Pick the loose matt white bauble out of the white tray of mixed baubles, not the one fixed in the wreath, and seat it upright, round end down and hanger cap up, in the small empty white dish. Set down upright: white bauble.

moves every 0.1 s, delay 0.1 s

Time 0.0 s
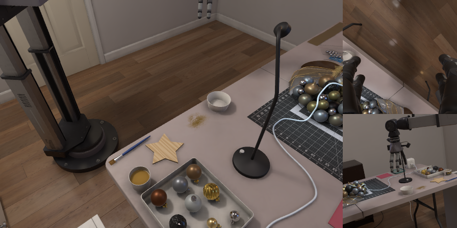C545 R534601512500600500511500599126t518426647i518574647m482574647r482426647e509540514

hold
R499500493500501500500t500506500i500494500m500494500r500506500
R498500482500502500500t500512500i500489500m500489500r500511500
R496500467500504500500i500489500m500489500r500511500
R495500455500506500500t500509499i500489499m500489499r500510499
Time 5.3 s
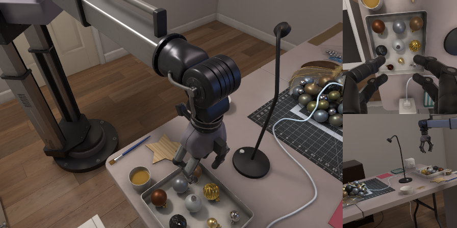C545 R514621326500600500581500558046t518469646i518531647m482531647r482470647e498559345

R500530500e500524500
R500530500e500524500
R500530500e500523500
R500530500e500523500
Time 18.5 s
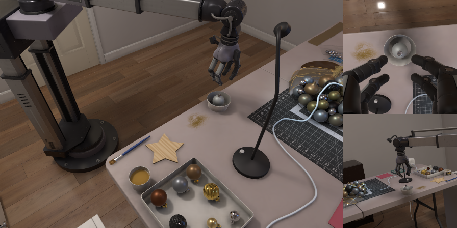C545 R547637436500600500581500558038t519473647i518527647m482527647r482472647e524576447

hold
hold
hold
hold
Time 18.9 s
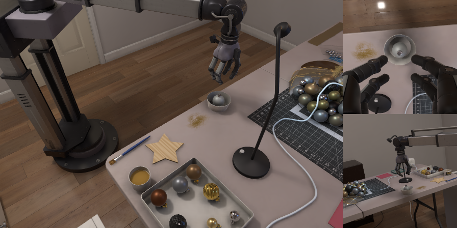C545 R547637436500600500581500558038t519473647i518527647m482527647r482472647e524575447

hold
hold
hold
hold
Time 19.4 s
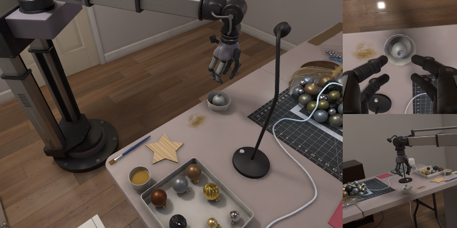C545 R547637436500600500581500558038t519473647i518527647m482527647r482472647e524575447

done
